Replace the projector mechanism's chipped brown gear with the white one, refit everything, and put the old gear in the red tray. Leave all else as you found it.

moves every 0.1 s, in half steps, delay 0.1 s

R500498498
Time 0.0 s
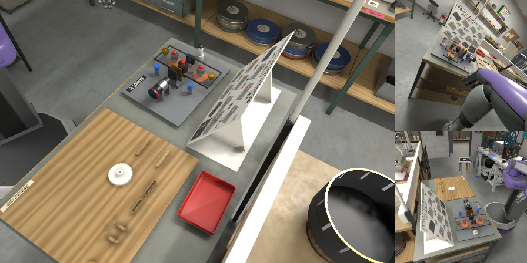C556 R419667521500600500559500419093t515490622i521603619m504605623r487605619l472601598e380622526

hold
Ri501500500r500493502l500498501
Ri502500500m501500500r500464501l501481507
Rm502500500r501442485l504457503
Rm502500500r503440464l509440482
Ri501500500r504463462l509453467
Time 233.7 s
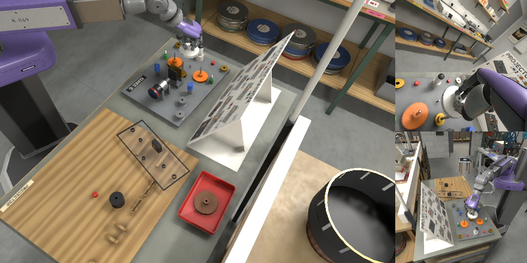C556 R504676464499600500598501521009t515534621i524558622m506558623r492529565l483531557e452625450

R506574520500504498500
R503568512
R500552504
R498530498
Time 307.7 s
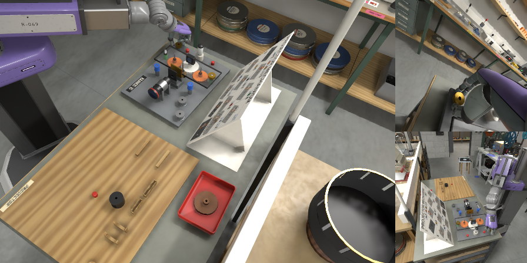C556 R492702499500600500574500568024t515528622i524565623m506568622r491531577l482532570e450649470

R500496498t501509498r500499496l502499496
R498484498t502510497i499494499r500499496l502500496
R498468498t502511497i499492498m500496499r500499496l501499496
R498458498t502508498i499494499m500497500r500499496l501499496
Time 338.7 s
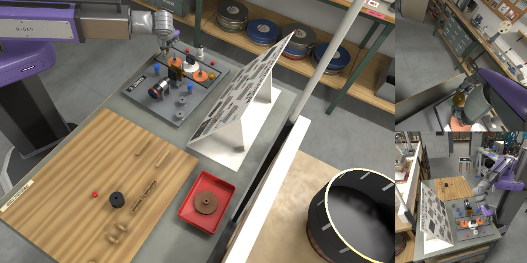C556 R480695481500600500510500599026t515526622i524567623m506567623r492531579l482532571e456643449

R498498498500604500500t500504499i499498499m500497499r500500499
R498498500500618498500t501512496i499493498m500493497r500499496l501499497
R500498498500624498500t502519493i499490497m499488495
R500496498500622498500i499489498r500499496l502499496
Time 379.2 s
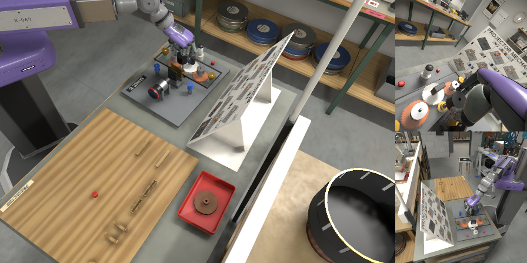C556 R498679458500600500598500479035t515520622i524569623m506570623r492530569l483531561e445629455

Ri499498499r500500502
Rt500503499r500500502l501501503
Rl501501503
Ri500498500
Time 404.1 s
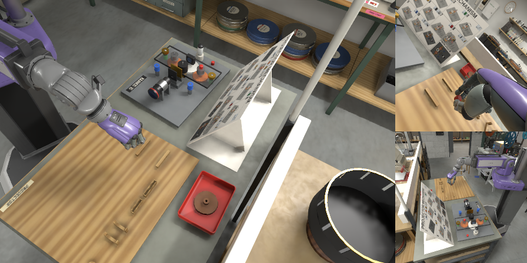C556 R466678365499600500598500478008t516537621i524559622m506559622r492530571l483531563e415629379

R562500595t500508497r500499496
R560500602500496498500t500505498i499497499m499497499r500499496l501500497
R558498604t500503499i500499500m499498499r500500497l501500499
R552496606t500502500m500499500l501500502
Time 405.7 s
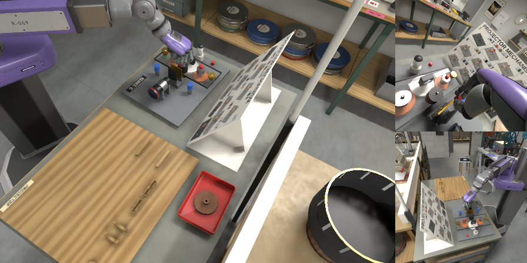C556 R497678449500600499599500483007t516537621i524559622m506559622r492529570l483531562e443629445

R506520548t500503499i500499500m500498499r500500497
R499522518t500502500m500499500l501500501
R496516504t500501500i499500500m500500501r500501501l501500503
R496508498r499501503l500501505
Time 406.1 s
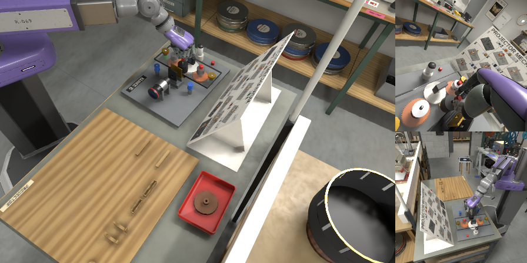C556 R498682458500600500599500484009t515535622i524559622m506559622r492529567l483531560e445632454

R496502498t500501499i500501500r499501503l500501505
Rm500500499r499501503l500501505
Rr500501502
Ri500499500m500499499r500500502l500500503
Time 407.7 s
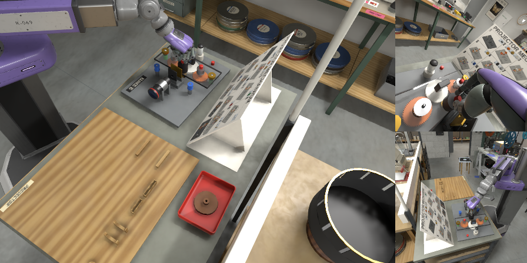C556 R498685458500600500599500484009t515535622i524559622m506559623r492529570l483531562e445634454

R498510500r499501503l500501504
Ri499500500m500500499l500501504
Rt501501500r500500502
hold
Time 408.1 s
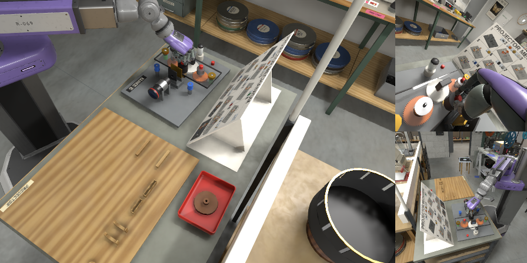C556 R498686458500600500599500484010t515535622i523559622m506560622r491530575l482532567e445636454

Rt501504499i500499500m500499500r500500499
Rr500500497l501500499
R498500498t500502500r500500498l500500499
R498502498t500499500i499500500m500500499r500500501l500500501
Ri500501500m500501500l500500501
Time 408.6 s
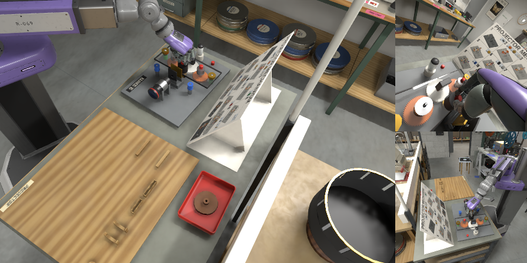C556 R498686458500600500599500484009t515535622i524559622m506560622r492531574l482532566e445636454

R500502498t500498500r500500501
Rt500498500i500502500m500502500
Rt500498500m500502500
R498496498t500497500i500504500m500502500l500500501
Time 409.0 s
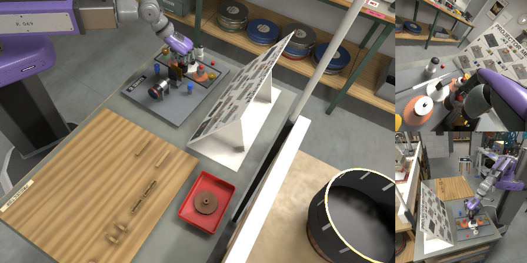C556 R498687458500600500599500484012t515533622i524560622m506561622r492531575l482531567e445636454

R498492498t500498500
R496486498r500500501l500501502
R494480498m500501500r500500502l500501502
R494478498t500504500i500498500m500498500r500501502l500501503
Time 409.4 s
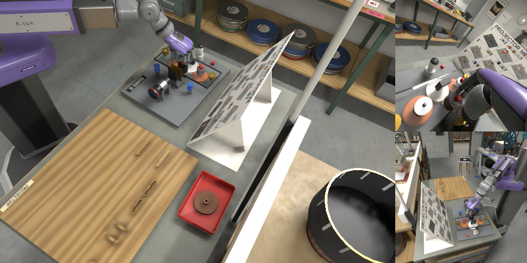C556 R498686458500600500599500484018t515531622i524564622m506563622r492531576l482532567e445635454

R496478500m500497501
R498482500t500504500
Rt500504500i500498500m500496500
Ri500498500m500496500
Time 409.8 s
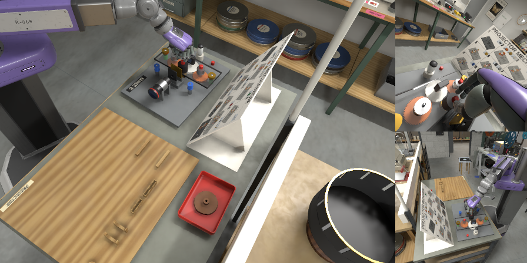C556 R497682458500600500599500484012t515535622i524562622m506561623r492532578l482532570e444632454

R500500498t500503500i500498500
R500502498t500502500i500497499m500498500
R500506498i500496499
R498508498t501507497m500496498r500499499l501500500
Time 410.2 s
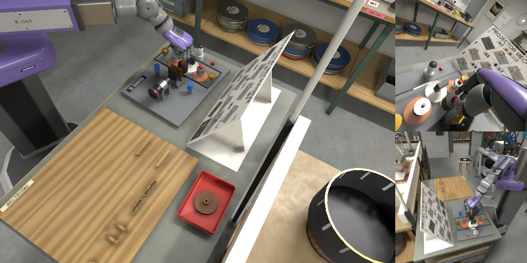C556 R497682458500600500599500484005t515538622i524559622m506557623r492532578l482532570e445632454

R500510500t500500501i500505501m499500500l500500501
R500508500t500499501i500502501m500501501
R500508500m500502501l500500501
R498510500
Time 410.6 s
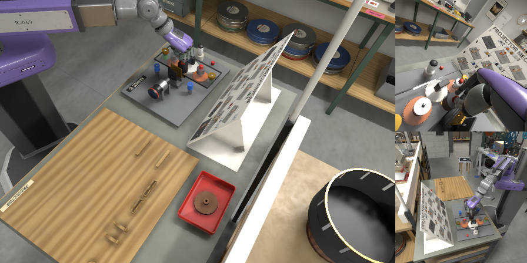C556 R498684458500600500599500484003t515540622i524561622m506554622r492531578l482532570e445634454

R498512502i500497499
R498512502t501508497m500498499r500500499l501500499
R498512502m500499500r500500497l501500498
R498514502r500499497l501500497
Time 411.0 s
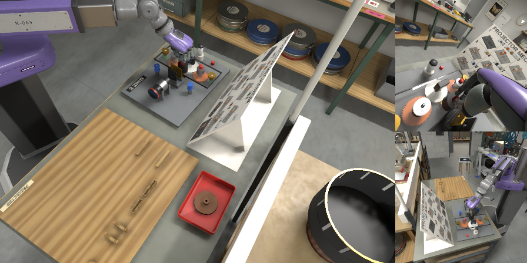C556 R498684458500600500599500484001t515539622i524557622m506554621r492531578l482532570e445634454

Rr500499496
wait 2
R498508500t500505498i500501500m500501501r500500499
R500504500t500498499i500505501m501506502r500501501l500500501
R500500500t500491500i500509501m501511502r500501503l500501502
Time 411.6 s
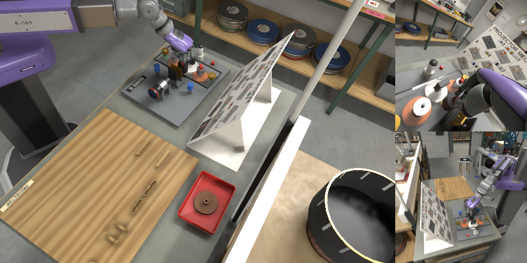C556 R498684458500600499599500484001t515540621i524557621m506554621r492530574l482532567e445634454

R500496500t500489500i500509501m501514502
Rt500489501m500509501r499500502l500501502
R498496498t500494501
R498504498t500498500r500500501l500500501
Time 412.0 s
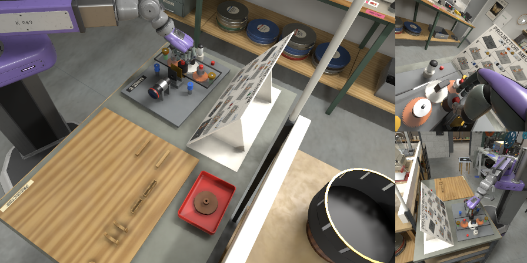C556 R498684458500600500599500484024t515528622i524567623m506567623r491531577l482533569e445634454

R498510498t500504500m500499500l500500502
R498512498t500506500i500497500m500495500
R498510500i500494500
Rt500505500m500495500
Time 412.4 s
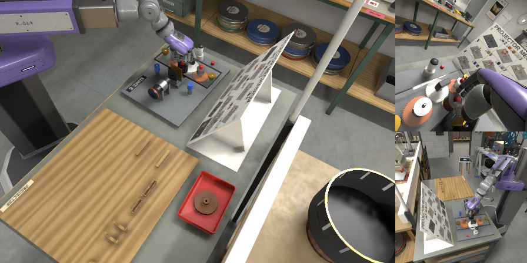C556 R498686458500600500599500484019t515531622i524566623m506564623r492531578l482533570e445635454

R498500500t500504500m500496500
Ri500497499
Rt500503498i499500500m500499499r500500498l501500499
Rt501507497i499498500m500498499r500499496l501499497
Rt501505498i500501500m500499499l502499496
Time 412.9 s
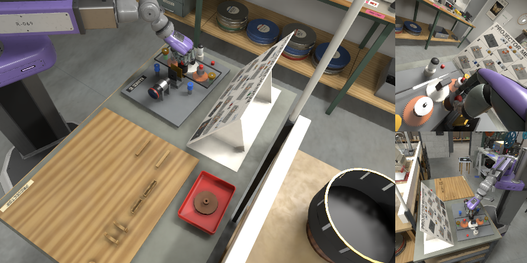C556 R498687458500600500599500484011t515534622i523560622m506560623r492531578l482533570e445636454

Rt500504499i500499500r500499496l501499496
R498496498t500504499m500498499r500499496l501499496
R498494498r500499496l501499496
Rt501506498i500499499m500497499r500499496l501500497
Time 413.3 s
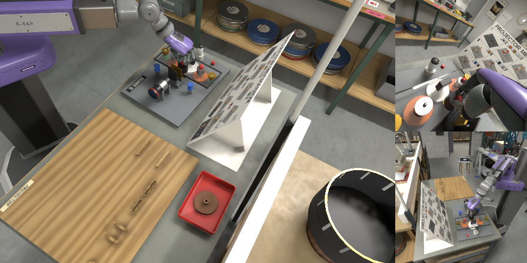C556 R498687458500600500599500484010t515535622i523560622m506560622r492530574l483531565e445636454

R500494500r500499496l501500498
Rr500500496
Rt500507498i500499500l500500499
R498496498i500498500m499497499r500500497l500500499
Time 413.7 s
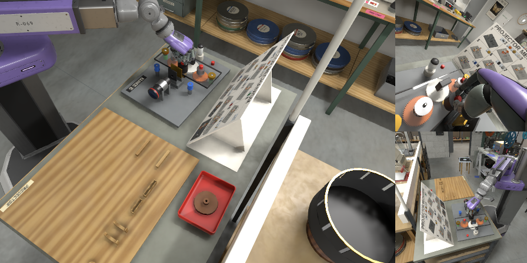C556 R498686458500600500599500484009t515535622i523560622m507560622r492529570l483531561e445636454

Rt501509497m499496499r500500496l501500498
Rr500500496l501500498
Rt501508497r500500496l501500498
hold
Rr499500497
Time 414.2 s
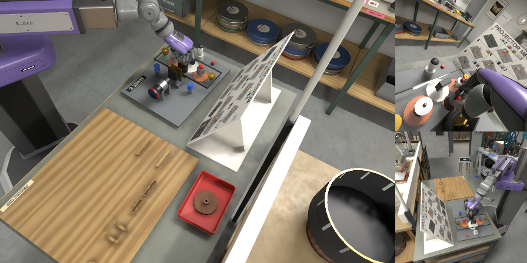C556 R498686458500600500599500484008t515536622i523559622m506559623r492529565l483531557e445636454

Rt500504499i500499500m500498499r500500499
R500500500t500499500i500499500m500500499r500500501l500500501
Ri500501500m500501500
R500502498m500501500
R498498498t500500499i500502500m500502501
R498496498t500499500i500502500m500502500
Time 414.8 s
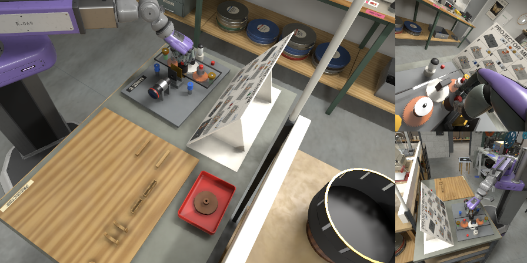C556 R498687458500600500599500484011t515534622i523560622m506560622r492529566l483531558e445636454

R500478500500494500500t500495500i500506500m500505500
R506454502500486500500t500494500i500507501m500507500r500500503l500501504
R519438509500474500500i500506501l500501506
R538440523500466500500r499502508l500499507
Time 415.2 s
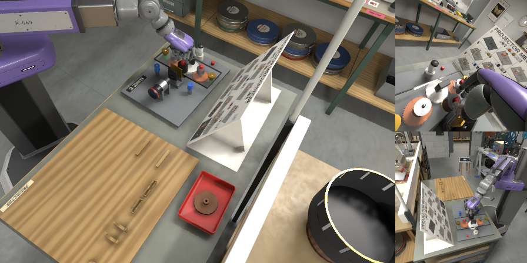C556 R499683458500600500599500488020t515530622i523565622m506565623r492529567l483531559e446633453

R555456536500460500500l500501507
R566474543502458500500m501500500r499502506
R570490545502456498500l500502504
R572506545502456498500r500501502
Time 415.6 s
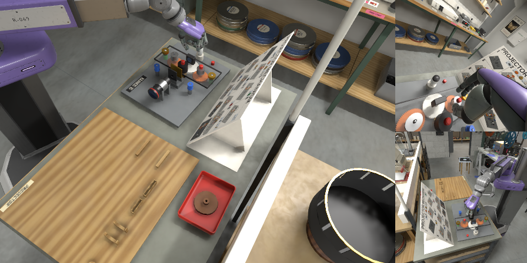C556 R508674464499600499599501513026t515528622i523568623m506568623r492531575l482532567e456625453

R568528543502458498500
R561552539502462500500l500500502
R549574530502466500500
R536588519500474500500
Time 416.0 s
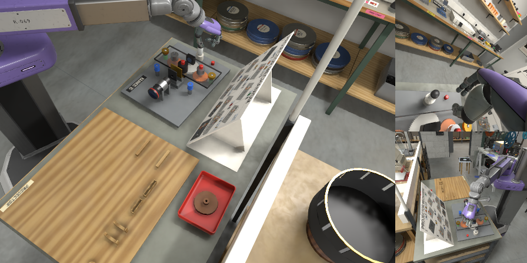C556 R522679473500600500592500540026t515527622i523568623m507568623r492532578l482532569e473629454

R521586508502482498500
R508568501502490498500
R502540500
R500518500500498500500
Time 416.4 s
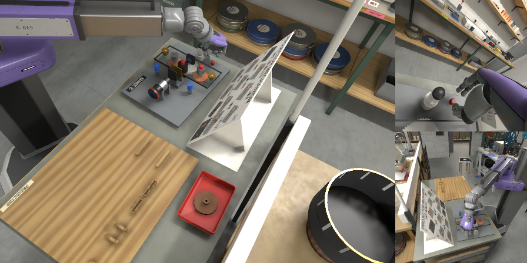C556 R527694475500600500585500553026t515527622i523568623m507568623r492532578l482532570e480643454

hold
hold
hold
hold
R504510500
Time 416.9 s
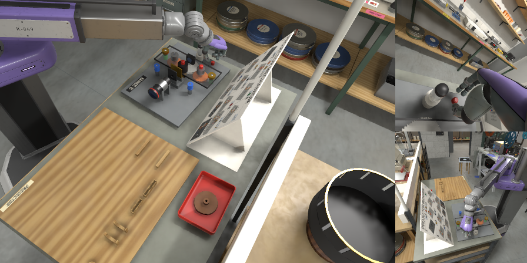C556 R528697475500600500585500553026t515527622i523568623m507568623r492532578l482532570e481645454

R508522499t500501500i500498500m500498500
R506526502t500504500i500494500m500495500
R502520502
R498512500t500504500i500494499m500495500
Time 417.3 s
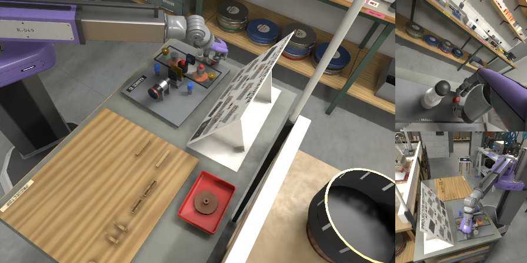C556 R529701476500600500585500553020t515530622i523564623m507565623r492532578l482532570e482648454

Rt500503500m500496500
Rt500503501
Rt500501500i500501501
R498498500t501506498i500499500m499497499r500499498l501500499
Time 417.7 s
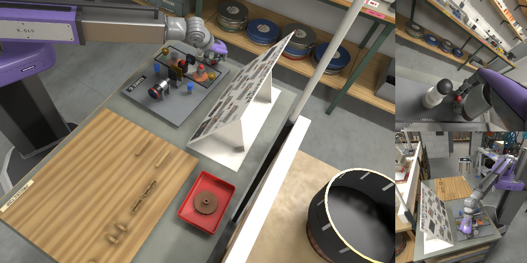C556 R529702476500600500585500553012t515533622i523560622m507560623r492532578l482532570e482649454

R498496500t501511496i499495499m499494498r500499496l501499496
R498484498t501511496l502499496
R498470496t500506498i500497499r500499496l502499496
R500462498r500499496l501500496
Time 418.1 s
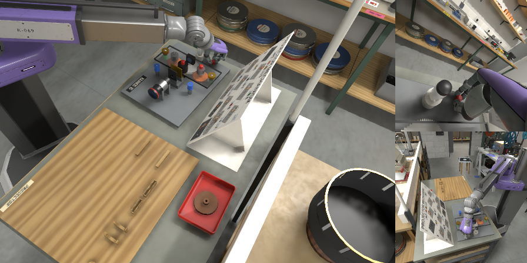C556 R529701476500600500585500553008t516536621i523559622m506559623r492531575l483531566e482649454

R500462500t500504499r500499496l501499496
R500474500t500506498r500499496l501499496
Rr500499496l501500496
Ri499497500r500499496
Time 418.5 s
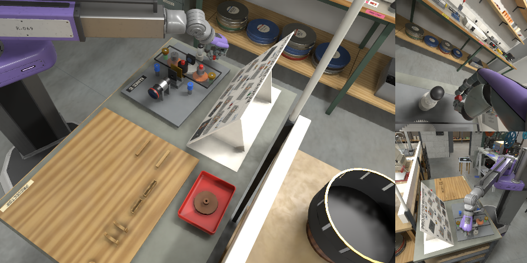C556 R529695475500600500585500553008t516536621i524559622m506558623r492529570l484530561e482643454

Rt499507498r500499496
Rm500495498r500500496l500500498
R498486498r500500496
R494466498500504500500t500505499i500498500m500497499
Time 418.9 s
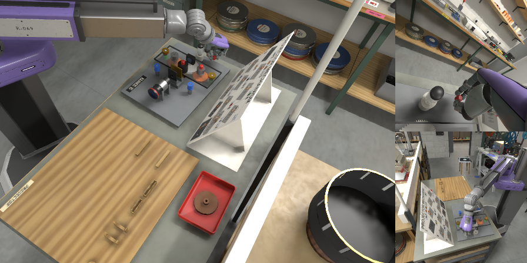C556 R529695475500600500585500553008t515536621i523558622m506558623r492529566l484531557e482643454

R480442498500510500500t500503499i500499500r500501498l500500502
R456422497500516500500t499502499i500501500m500498499r499501501l500500504
R427422494500520500500t499502499r499501503l500501505
R399438490500524500500t499501499m500499499r499500504l500501506
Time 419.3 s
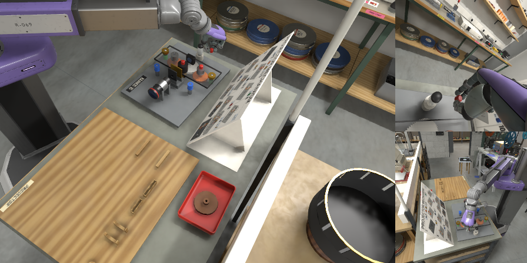C556 R524683475500600500588500547009t515535622i523559622m506559623r492529567l483530559e478635455

R383462489500526500500t499501500m500499500r500500503l500501505
R375486492500526500500r500500503l501500505
R385508495500524500500t500504499i500498500m500497499r500500501l501500503
R399528496500524502500i500499500r500500499l501500501
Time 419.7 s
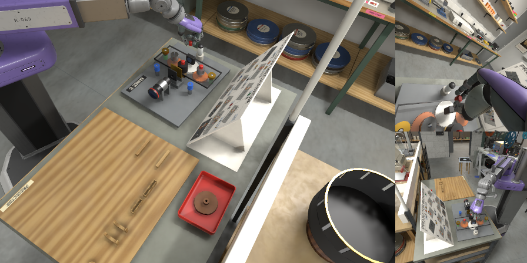C556 R501677474501600500595499531010t514534622i523559622m506559623r492530572l483531564e454628456

R428538498498518502500i500499500m500497499
R458538497498512502500t500502500m500498500
R484530499500506502500r500500499l500500502
R496516498500504500500r500500501
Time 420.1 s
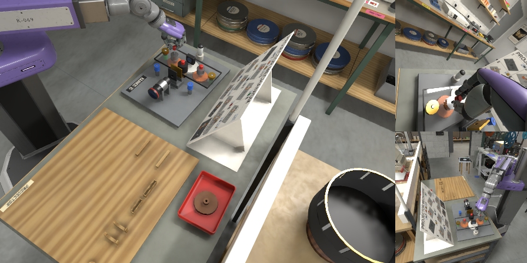C556 R489684473500600500598500520009t514534622i523559622m506559623r492530572l483531564e438633458

Rt500502499m500499499l500501503
R498500498r500501501
Rt501501499r500501501l500501503
R500500498i500501500
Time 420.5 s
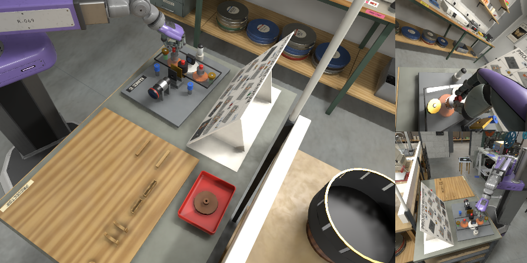C556 R489686473500600500598500519010t514534622i523559622m506559623r492530574l482531566e437635458

Rr500500501
R500498498
Rt500503500i500499500
Rt500505499i500498499m500498499r500499498l501500499
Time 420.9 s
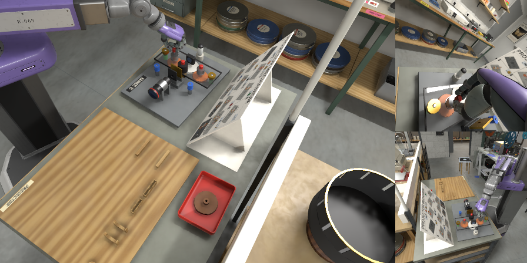C556 R489686473500600500598500519010t515534622i523560622m506559623r492531576l482532568e438635458

Rr500499496l501500498
Rt499503499i500499500
R500500498t500505498i500498500m500497499r500500497l501500498
R500502496t500507498i499497500m500496499r500499496l501500497
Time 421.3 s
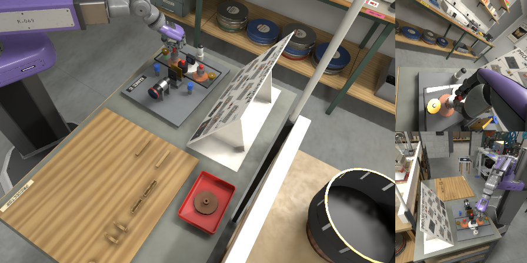C556 R489686473500600500598500519009t515535622i524559622m506559623r492530573l482531566e438635458

R500504496t500505498r500499496l501500497
R500504498t500504499m500497499r500499496
R500504500t500503499i500499500
R498506498r499500499l501500501
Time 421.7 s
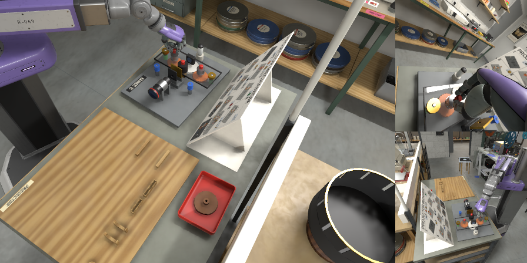C556 R489687473500600500598500519008t515535622i523558622m506558623r492529569l483531562e438636458

R498508498m500498499r499501500
R498510500t499502499r499501501l501500502
R498506500r500501502l500500503
Ri500501500m500499500r500500502l500500503
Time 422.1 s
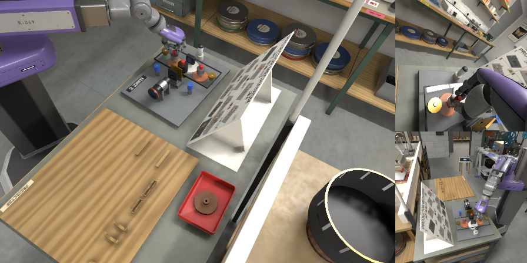C556 R489689473500600500598500519009t515534622i524559622m506558623r492530570l483531563e438638458

Rt500502500r500500502l500501503
Rt500501500r500500502l501501503
Ri500499500
R498500500m500499500l500500501
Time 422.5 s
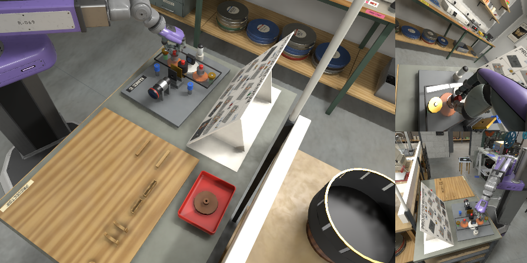C556 R489689473500600500598500519010t515534622i524560622m506559623r492530574l482532566e438638458

Rt500500499i500499500m500500499r500500499l500500499
R500502498t500499500i500501500m500501500r500500498
R500500498i500502500m500501500l500500499
Rt500499500m500501500
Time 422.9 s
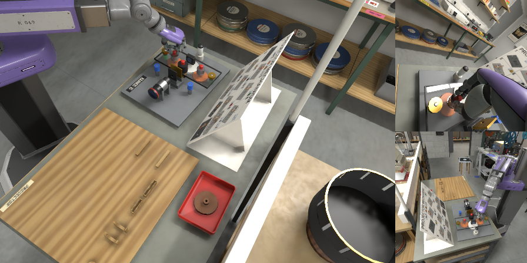C556 R489689473500600500598500519011t515534622i524560622m506560623r492530573l482531566e438638458

Rt500498500i500502500m500502500
R498496498t500497500i500504501m500505500r500500502l500500502
R498492498r500501503l500501504
R498488498
